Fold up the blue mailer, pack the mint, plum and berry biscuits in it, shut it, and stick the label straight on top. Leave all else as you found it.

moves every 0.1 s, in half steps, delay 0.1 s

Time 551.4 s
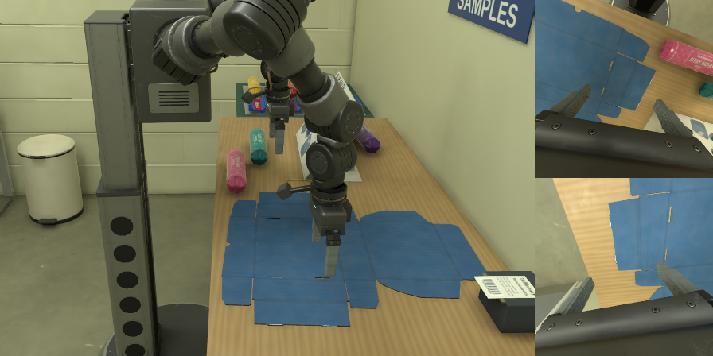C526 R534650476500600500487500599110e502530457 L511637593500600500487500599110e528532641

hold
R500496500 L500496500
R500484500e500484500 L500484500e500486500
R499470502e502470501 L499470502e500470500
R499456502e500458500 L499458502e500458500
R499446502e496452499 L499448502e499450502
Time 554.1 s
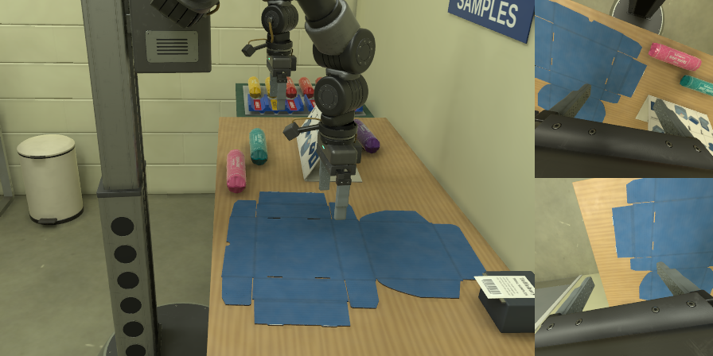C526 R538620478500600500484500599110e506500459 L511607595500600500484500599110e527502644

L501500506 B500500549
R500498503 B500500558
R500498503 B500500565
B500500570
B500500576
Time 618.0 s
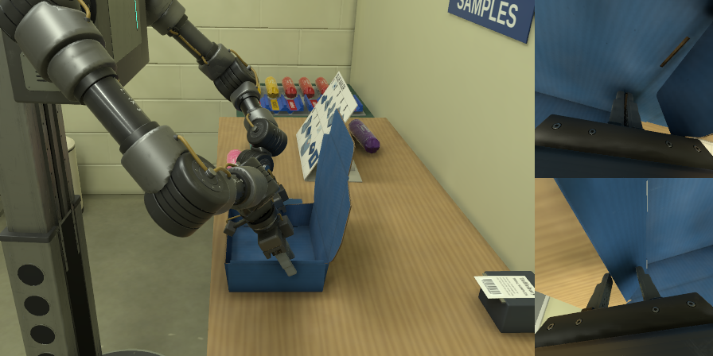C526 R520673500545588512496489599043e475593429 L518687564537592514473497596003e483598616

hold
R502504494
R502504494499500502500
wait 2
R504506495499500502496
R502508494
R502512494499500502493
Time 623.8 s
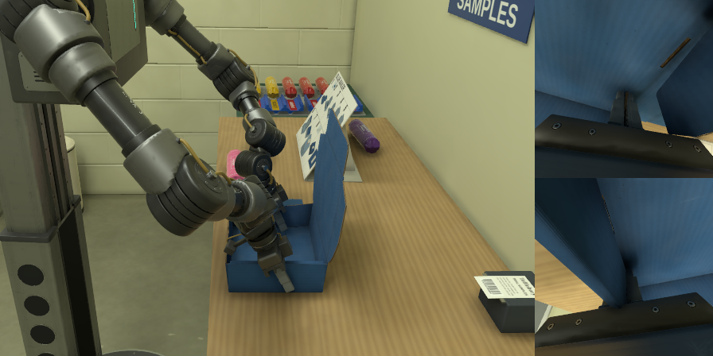C526 R520686497543590501496500600010e475597436 L518687564539591513473498596003e483598616

hold
hold
R507538501501498496506
R507536498499498494500
R508536496495498493500
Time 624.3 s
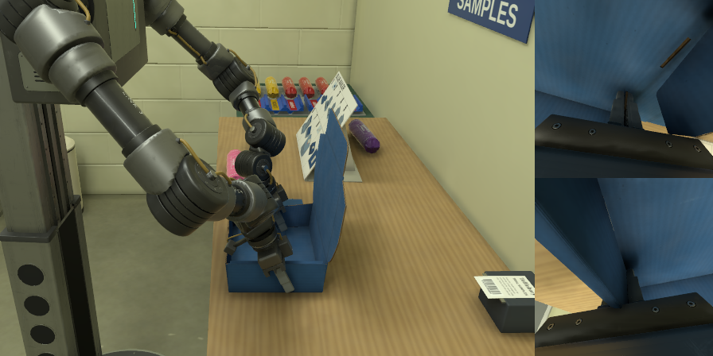C526 R520686497542591502496500600016e475597436 L518687564539591513473498596003e483598616

R509534492488498493506
R509534489485500493500
R509534489485500490505
R509532489486500492500
R507534491488500493500
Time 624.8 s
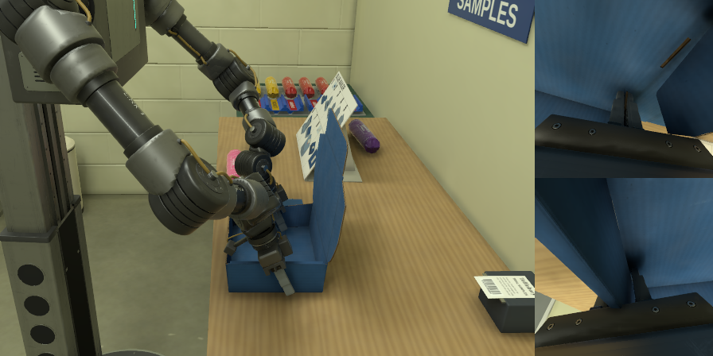C526 R520686496543590494495509599027e475598439 L518687564539591513473498596003e483598616

hold
hold
hold
R508532496498502493493
R508534499503502492500e508494503
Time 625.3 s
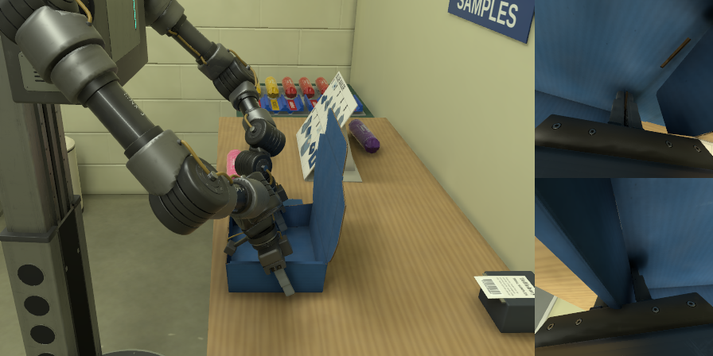C526 R520686495542590491495512599027e475599440 L518687564539591513473498596003e483598616

R508534503512502491482
R508534506516502492500
R508534503513502493500
hold
R508534499502500491500
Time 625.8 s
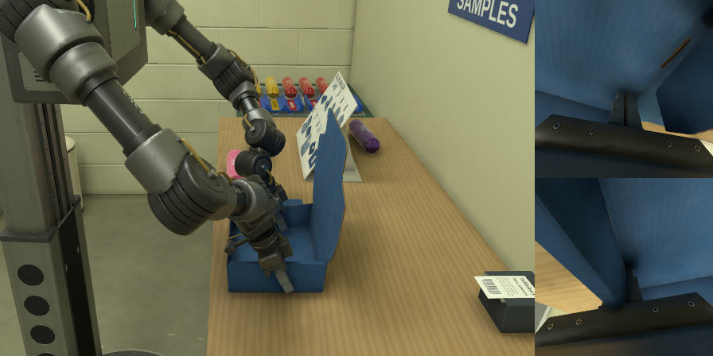C526 R520686497542591502496500600010e475597437 L518687564539591513472498596003e483598616

hold
hold
R508536499 L500510500499502504519
L499502502e492508507
L500498500e487512507
L503492500e485512506
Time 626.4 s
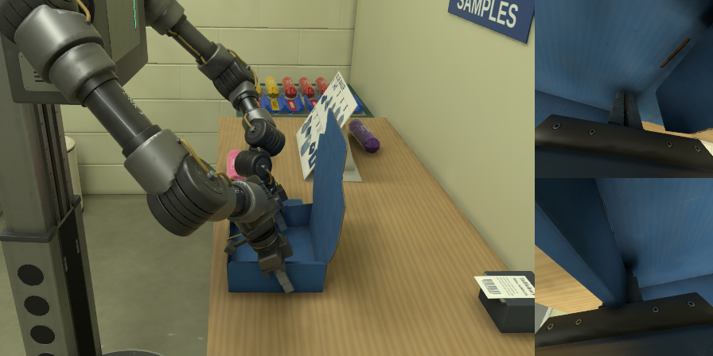C526 R520686497542591502497499600010e475597436 L517686564539591513473498596011e482599616

L503470502e484510510
L503444505499504504500
L503422515499512504500
L502412530498520503500e507480536
L500418551496524505500e522450569
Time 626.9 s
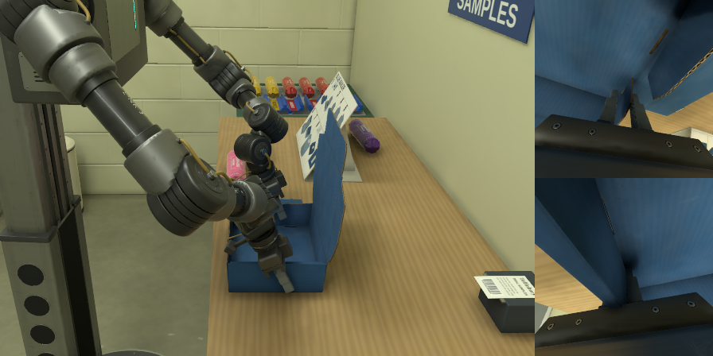C526 R520686497542591502497499600010e475597436 L516674566537592510477498597022e479600620

L500436571497526508478e529422596
L499466591497522513500e516414609
L500494604498514519500e490430607
L502518604499506524500
L505534603499502527500
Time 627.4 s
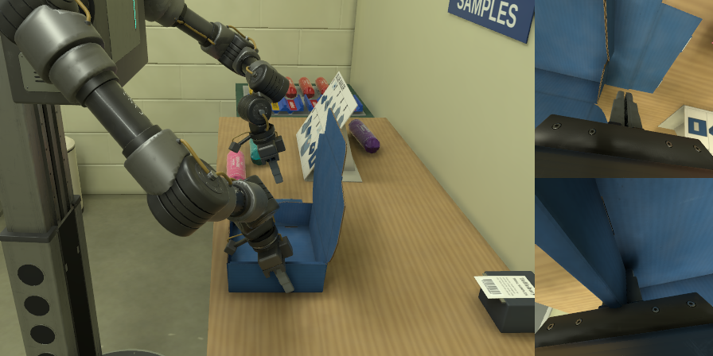C526 R520686497542591502497499600010e475597436 L514660585531595501496501600000e482584644

L510552594499504527500
L513568584499506527500
R508528499 L514582570499506527500
R508520499 L514588554500504523500
R508516499 L511582534500504516500
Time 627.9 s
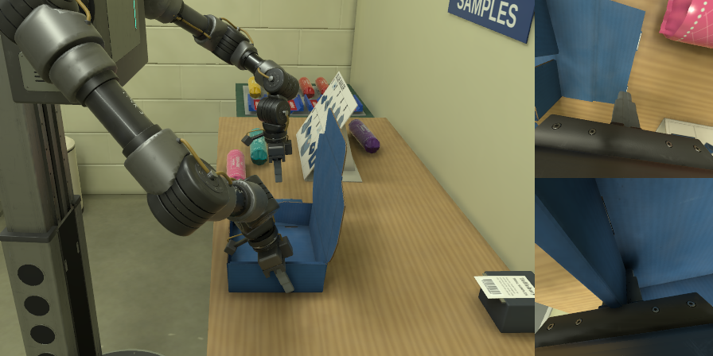C526 R520686497542591502497500600010e475597436 L515674609508600499500501600000e476581654

R508512499 L506566515501502508500
R508510499 L503538505
L503514500
hold
hold
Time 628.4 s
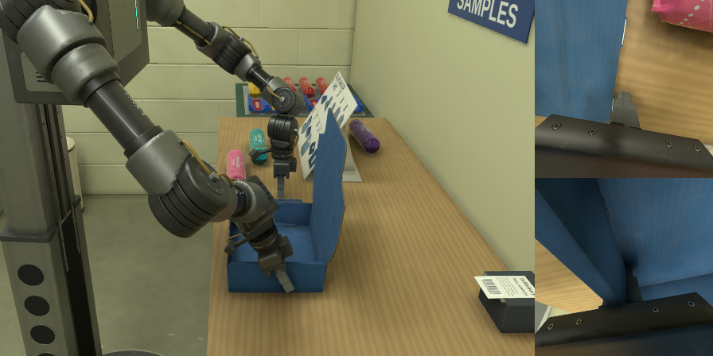C526 R520686497543590502497500600010e475597436 L516687614500600499501501600000e477586648

L503504500
L503508500502500501500
L504510498
L504508495
L503506487
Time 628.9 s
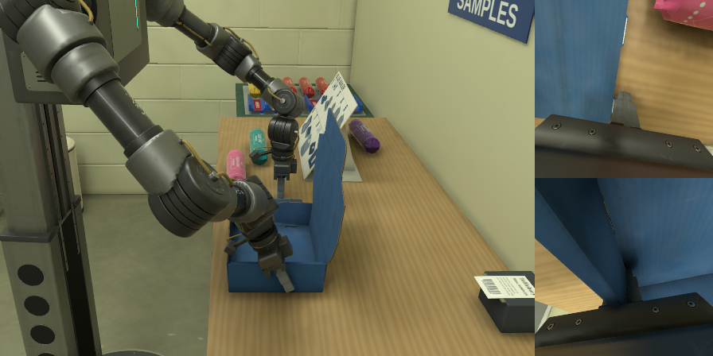C526 R520686497543590502496500600010e475597435 L516688614500600500501500600000e477587647

L503506477500500497500
L505504478500502484500
L504504485501502470500
L504502485498502463500
L501500486497498465500
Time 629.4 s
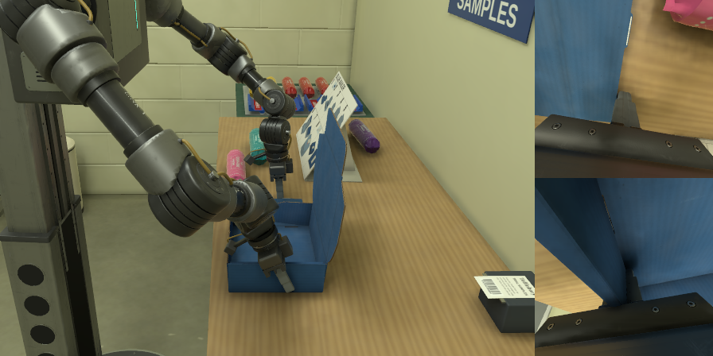C526 R520686497543590502496500600010e475597435 L517688612515599502502498600000e473587651

L501498486494488475500
L500492484489478489500
L501480483480482497500
L501470483473494499500
L501466476466504498500
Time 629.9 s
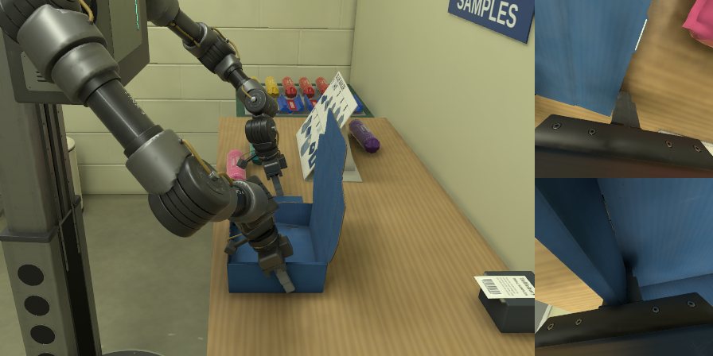C526 R520686497543590502496500600010e475597435 L516685611529596497489506599000e464588658

L502464466463508499500
L503468454466512498500
L504474447472512501500
R505514504 L503486441478510503500e509500495
L503496444486506504500
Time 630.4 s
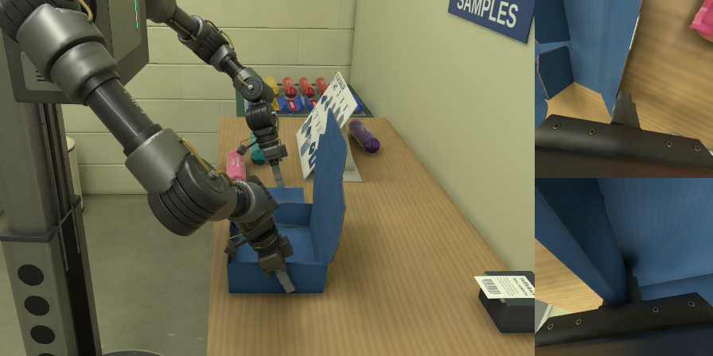C526 R520686497543590501496500600010e475596435 L517676604529591470496532595000e459583666

L504494465
L503484480496502502512
L503476490498500499500
L505468491500498497533
L503464487497498495500
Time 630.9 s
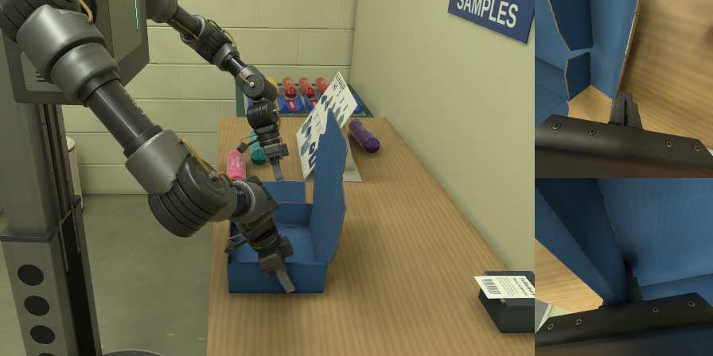C526 R520686497543590501496500600010e475597435 L517672598528590467497536593010e461583665

L503464480491498493537
L504470470487496490500
L504478460487494487526
L506492451483494486500
L505504445479494488509
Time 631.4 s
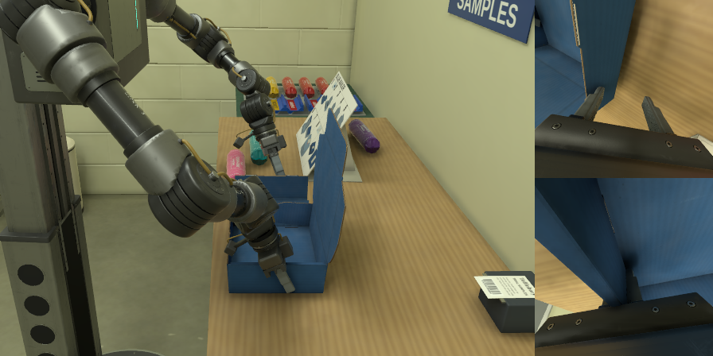C526 R520686497543590501496500600010e475597435 L517664591538584460497544590072e458582668

L504512440479494488500
L503514431481494488495e487540474
L504516434486496492500
L503518438490500497478
L501522447
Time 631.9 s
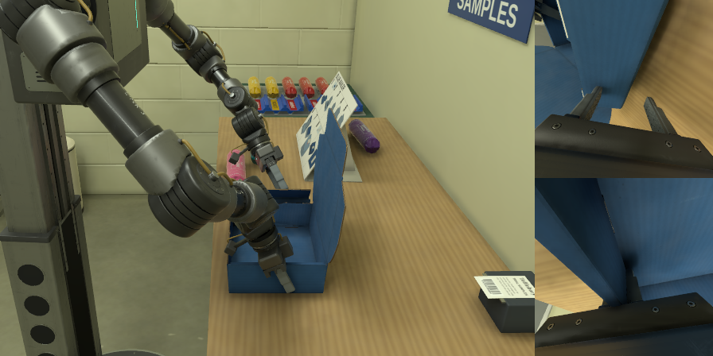C526 R520686497543590501496500600010e475597435 L518666575548572449497559581067e454592662

L502524456500502503487
L501526470510502503500
L501526483522502502495
L501528493532500502500
L500526497533500503500
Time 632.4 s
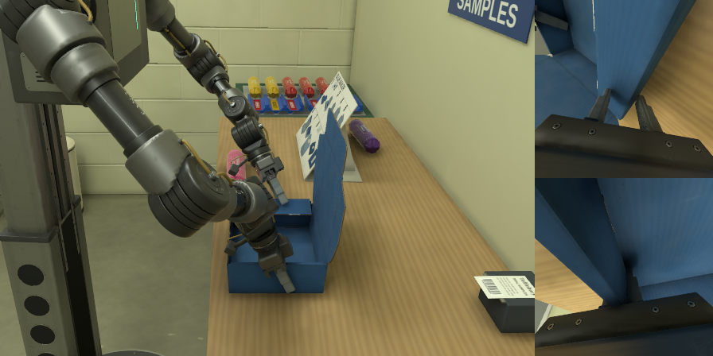C526 R520686497543590501496500600010e475597435 L518670567548575455497553585043e456598654

L500518500523500503500
hold
hold
hold
L500514503519502502500e522500482
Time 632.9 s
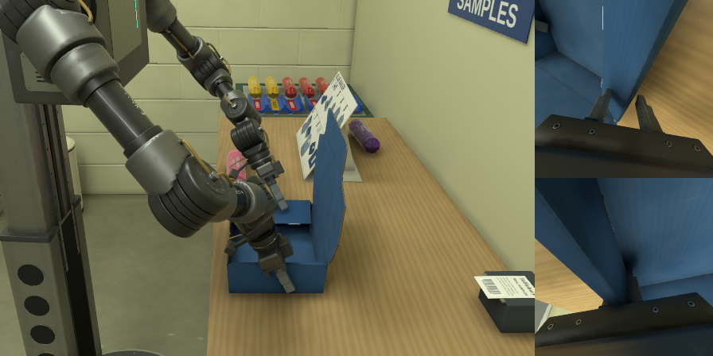C526 R520686497543590501496500600010e475597435 L518672566547581465496542591043e460599650

L502522504533502503496
L505522504539500503500
L503522505538500504493
L503522505534500502500
L502524507532500502497
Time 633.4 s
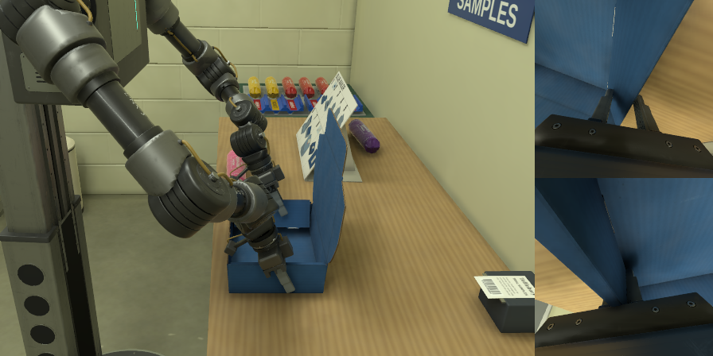C526 R520686497543590501496500600010e475597435 L518676566546588487497517599036e466601642

L503526505526500503500
L503526502519500502500
L502528504512500501500
L503528505
hold
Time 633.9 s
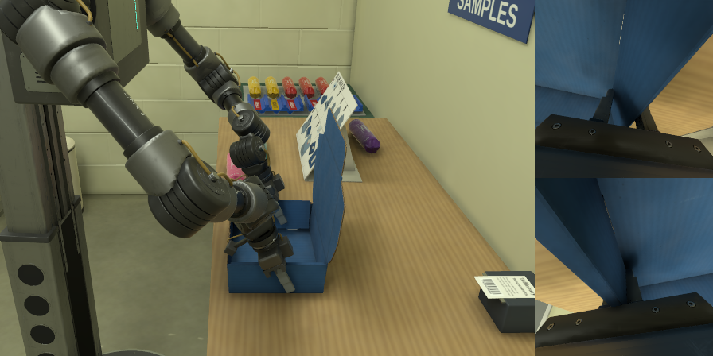C526 R520686497543590502496500600010e475597435 L518681566546589500497501600034e468604632

hold
hold
L503510510503500500486
L503512510503500500474
L503512512
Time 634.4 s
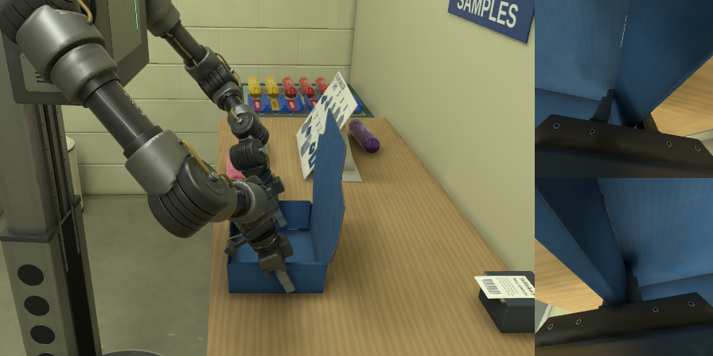C526 R520686497543590502496500600010e475597435 L518682566546589501497501600034e469604632

L502510517
Le505494504
hold
L503510502
L503514502
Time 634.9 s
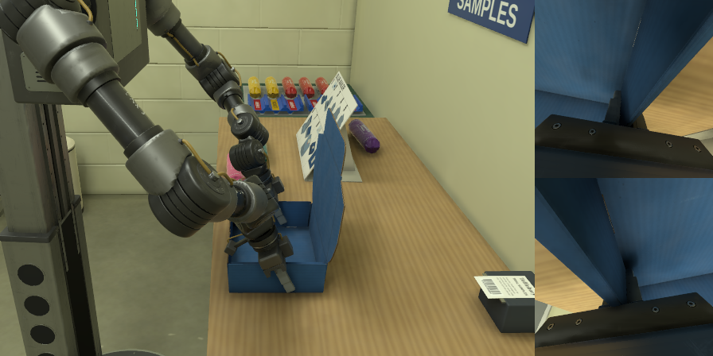C526 R520686497543590502496500600010e475596435 L518683568546589501496500600012e469603633

L503520502
R504514501 L504526501
L503532500
L503532500
L503534500
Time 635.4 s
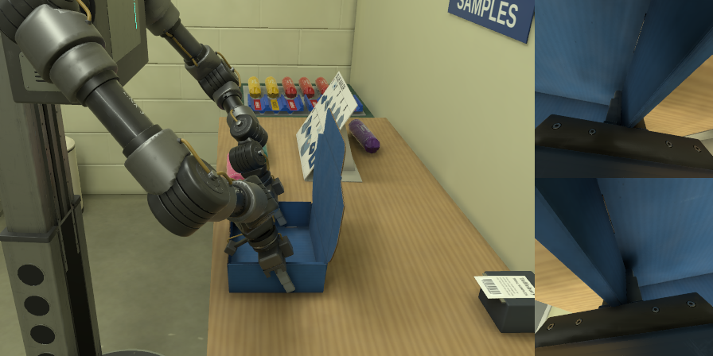C526 R520686497543590502496500600010e475596436 L518684568546589502496500600010e470603632

L503536500
hold
hold
L506532499
hold
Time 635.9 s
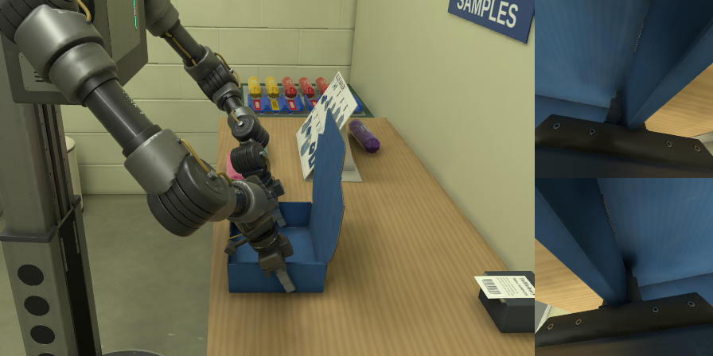C526 R520686497543590502496500600010e475596436 L517685568544590502496500600010e469604632

L506530499500502497500
L506532499
L506536499
L506538499
hold
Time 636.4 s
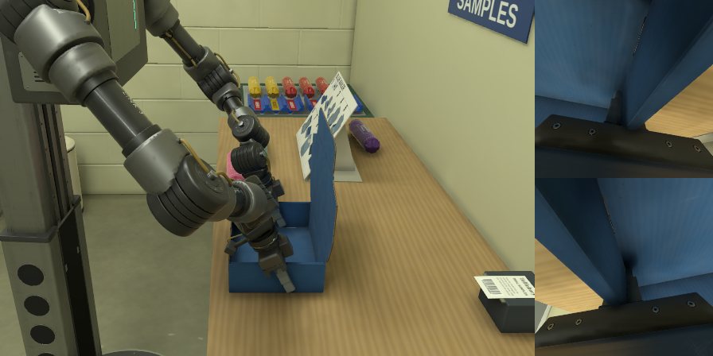C526 R520686497543590502496499600010e475596436 L517685568544590502496500600010e469604631

hold
R503522502499500494524 L506536499498502496524
R504530501 L506534499
R504532501
R503532500498498496500 L506534502504502495500
R504530495491498495500 L508532506509502495500
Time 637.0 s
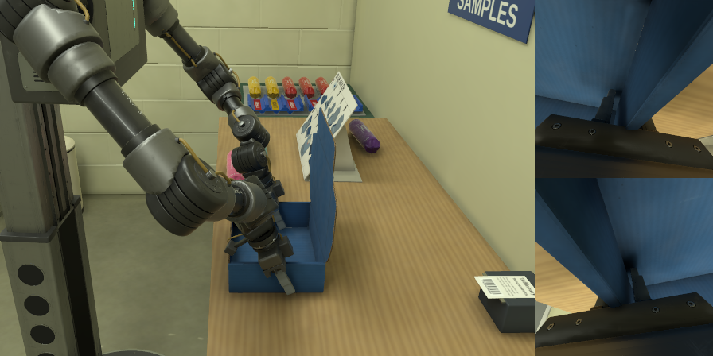C526 R520686497543590502496499600032e475597436 L517686568543590501496501600034e469604631

R505530491485500493500e505506522 L507530511518500494500
R506528489481500492500 L507530513522500495500
R506528489481500492500 L509528512521500493500
R506528492486500492500 L508528509513500493500
hold
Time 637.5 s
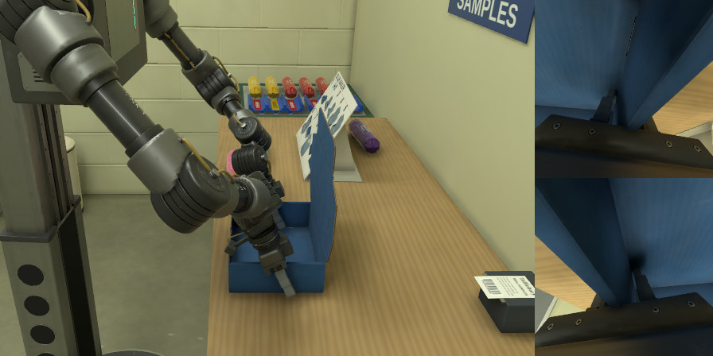C526 R520686495542590491496512599034e476598440 L517686570542590512497488599034e468607627

L508528503505500494500
hold
hold
R506510499501500493500 L507510501499500494500
R507492501506500492500 L507492498495500493500e509486517
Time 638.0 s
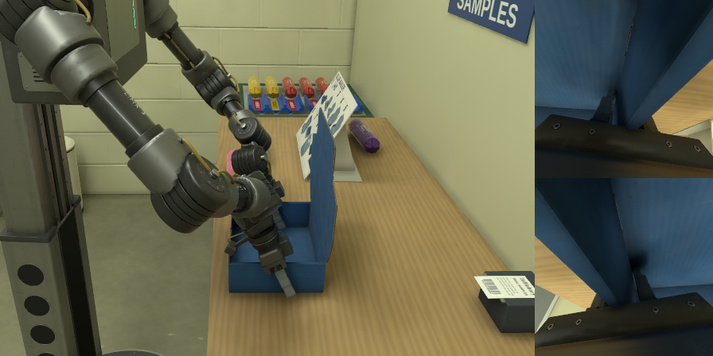C526 R520686495543590491496512599034e476598441 L517686570542590512497488599034e468607627

R506472505512500491500 L508472493489500491500e507482526
R505454507515500494500 L507452491486500492500e499484530
R499438507515500497500 L502438491487500494500e487494523
R499432507511500499500 L498432493490500497500e479506511
R501430506 L501428496e472522491
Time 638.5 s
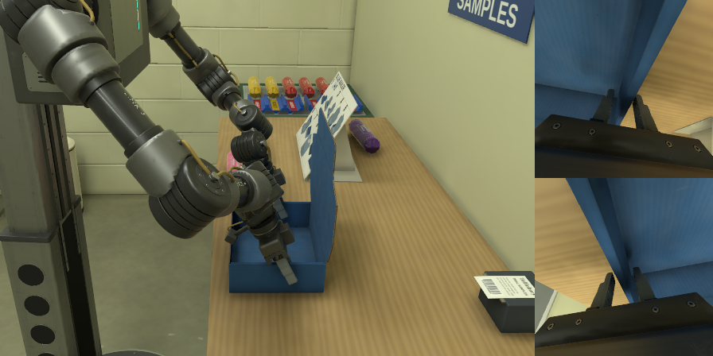C526 R521675496545590501496501600034e475595433 L518675569545589503497498600034e466606632

R503432502e510488497 L502432501e464536464
R502438497500494500500 L505448517501504498500e468528470
R497448488499484502500 L505466532504510498500e483510499
R488468463496474505500 L507488562508518496500e501468570
R480482438495466503500 L512506588509526495540
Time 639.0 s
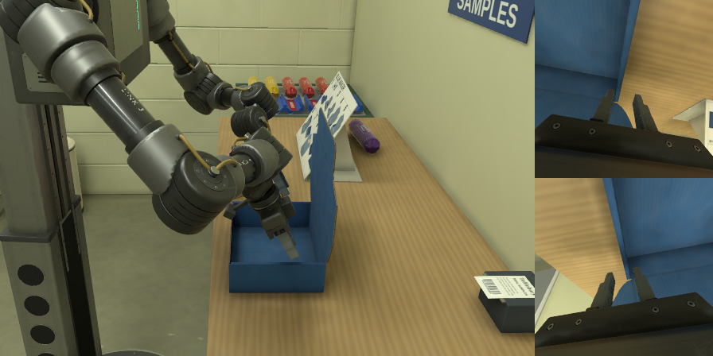C526 R520659495544590505488500599034e477591430 L519661573547589500502499600034e459611629

R465488422495466503500 L515516604511530493540
R449484416499468504500 L514518605512532491540
R433476420505472509500 L510516604512532491540
R427472427510478510500 L508514603512532491532
R435474444510486510500 L502514604513532493500
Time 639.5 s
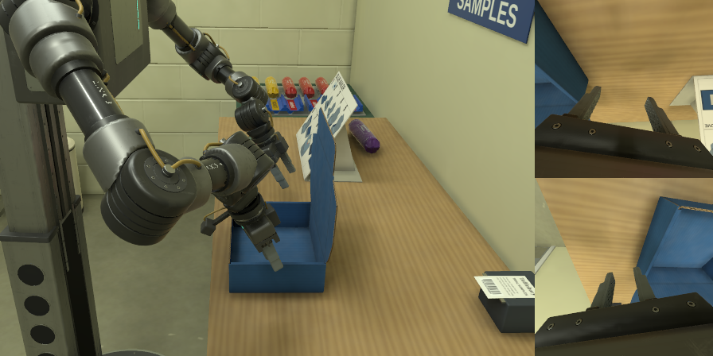C526 R508654474536592517461499592034e466581406 L522665599551586496528487595085e456593659

R448480462507492508500 L497512604514532496500e469442562
R469490481503496505500 L494510607514532498500
R489498494 L490508607514530498500
L480508604513530500500
L475504600513530503500
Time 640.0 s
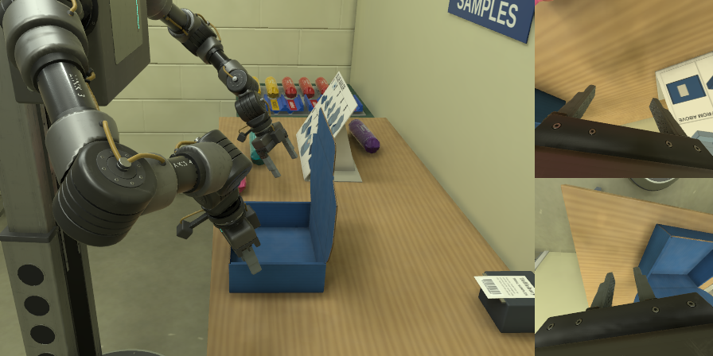C526 R499650467531592522456493589034e455574394 L520668626552585492553474581095e448579675

L471500602515530504500
L466498598513530506500
L462496597511530506500
L462496597512530507500
R500500500 L459496597512530507500
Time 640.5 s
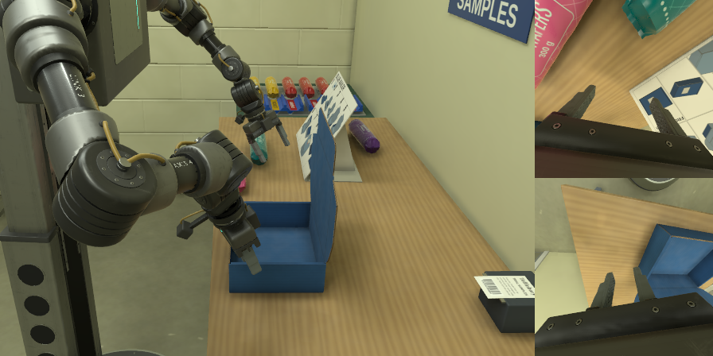C526 R499650467531592522456493589034e455574394 L512667653546588489574469559095e439565684

L457496596512530507500
L457498596509530507500
L461500594509532507500
L468504582509528505500
L476504563508524503500
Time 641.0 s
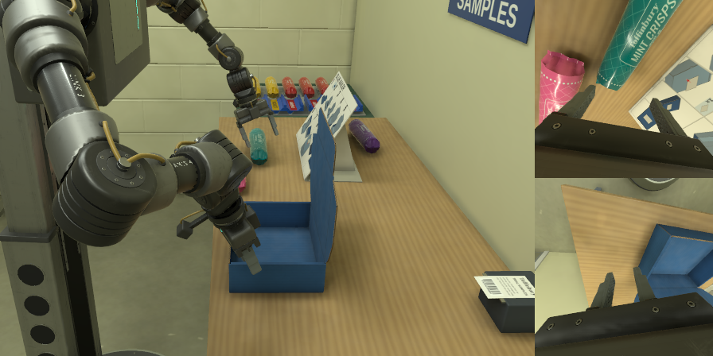C526 R499650467531592522456493589034e455574394 L501667678537592486590469532095e434556688

L486504534505514504500
hold
hold
hold
L500500500
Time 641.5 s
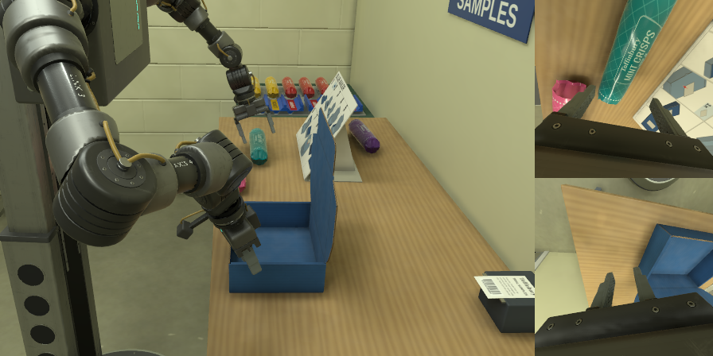C526 R499650467531593522456493589034e455574394 L499667684534593485592470524095e434555688

hold
R497498498 L499500502
L499498502
hold
R497500500
hold
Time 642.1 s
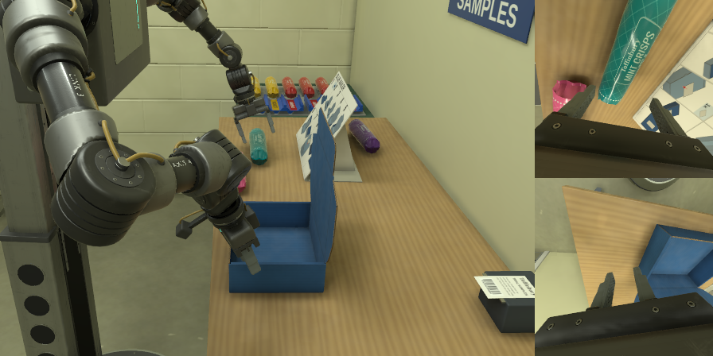C526 R498650467531592522456493589034e455574393 L499667685534593485592470524095e434555688

R500500500
L495508509501508498500
L487516520504518498500
L484530533506524499500
L490542545504524501500
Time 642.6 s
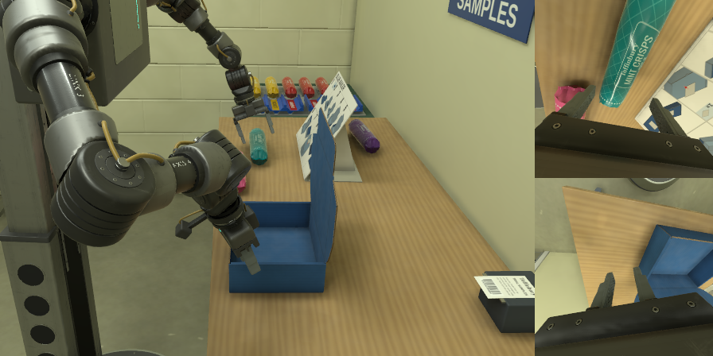C526 R498650467531593522456493589034e455574393 L497669687534593484593469518095e434556688

L500546546504518501500
L506546541
L511542531
L510532523
L504520514
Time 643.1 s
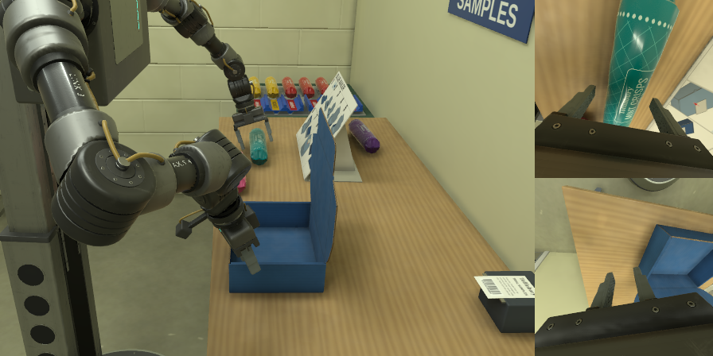C526 R498650467531593522456493589034e455574393 L497680697531593482595469505095e440568683

L501508506
hold
L500500500500500500460
hold
hold
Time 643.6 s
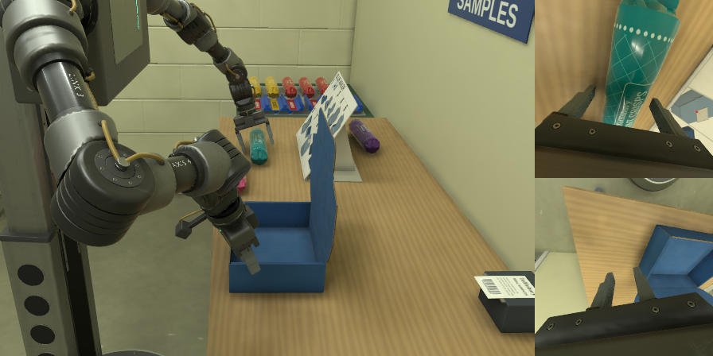C526 R498650467531592522456493589034e455574393 L498683699531593483595469505095e443571681

hold
hold
hold
hold
L500500500500500500493
L500500500500500500504
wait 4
L492472501
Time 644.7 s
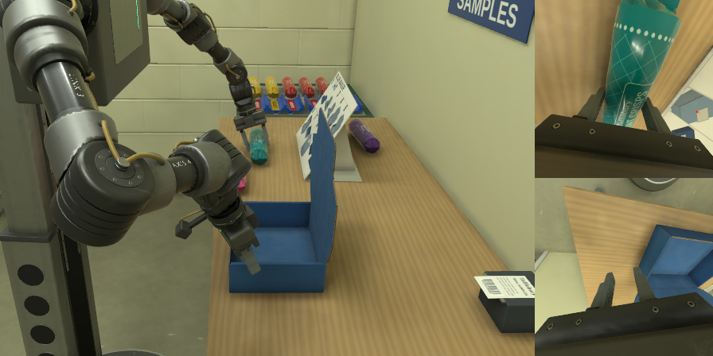C526 R498650467531593522456493589034e455574393 L498683699531593483595469505062e443571680

L485446493e471436533
L490438464498502503500
L501448424493504505500
L512462400491506508500
L521474392491506508500
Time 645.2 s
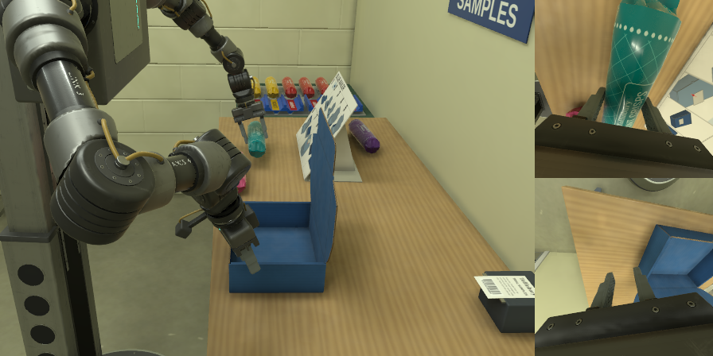C526 R498650467531593522456493590034e455574393 L496673691529594481596471504062e438559686

L524484389491506508500
L524486389490506510500
L523486390490506510500
L524486389489506507500
L522488388491506505500
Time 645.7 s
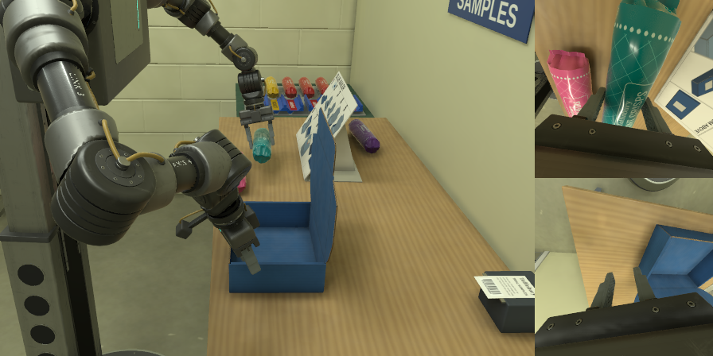C526 R498650467531593522456493590034e455574393 L502668663520594472598480501062e443559685

L519488388492506507500
L521486389493504505500
L518484390496502502500
L515484390496502499500e536520477
L515484390e538520474
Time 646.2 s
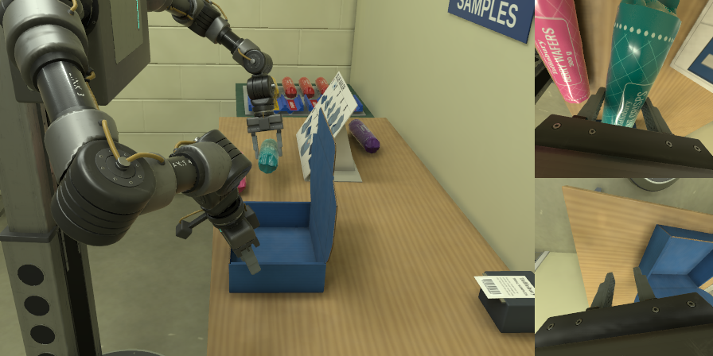C526 R498650467531593522456493590034e455574393 L508665633514593466599484498062e451566680

L514484389497502498500e539524470
L511484389500500497500e540528465
L509484392502500494500e540530463
L508482389502498491500e542532457
L507480391502498491500e545532449
